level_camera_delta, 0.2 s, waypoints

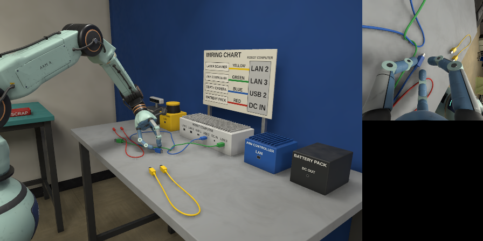R -101 347 1016, 44 70 -56, -47 -36 -81, 27, tips 0 -21 146, 18 10 146, -19 11 147. Base. Camera 381, 0 24 97, 100 0 0

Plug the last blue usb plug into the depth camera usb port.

R505511495501499500501t500500500m499501500 B500500500
